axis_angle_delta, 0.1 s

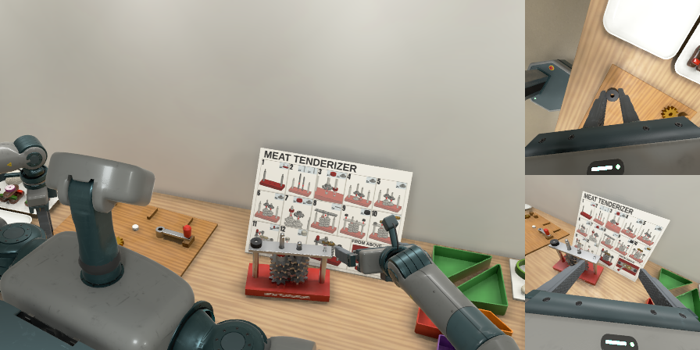R 608 -272 229, 65 53 -55, 63 -78 0, 128. L 385 551 84, 1 0 -100, 70 71 0, 28. Base. Camera -460 -565 1169, 73 39 -57, 49 -87 2

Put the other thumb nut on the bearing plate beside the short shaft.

right position: 0.0 0.0 0.0; rotation: 0.92 0.38 0.13 0.1
left position: 2.0 -5.0 2.4; rotation: -0.02 0.05 1.00 11.0; gripper: 0.0
base: 0.0 0.0 0.0
